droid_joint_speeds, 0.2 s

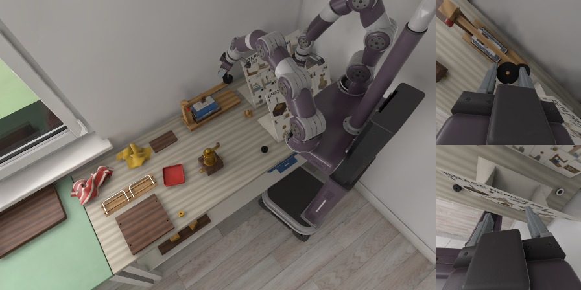R joints -14 -3 30 126 0 27 -5, 303 -131 318, 0 0 -100, 32 -95 0, 72. L joints -18 44 16 70 -32 32 61, 623 70 291, 41 16 -90, 32 -95 -2, 46. Torso joints 840. Base. Camera -148 788 1345, 39 -32 -86, -72 -69 -7

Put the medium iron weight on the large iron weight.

[0.00, 0.00, 0.00, 0.00, 0.00, 0.00, 0.01, 0.23, -0.27, 0.31, -0.13, -0.41, -0.03, 0.23, 0.18, 0.63, 0.000, 0.000, 0.000, 0.00]
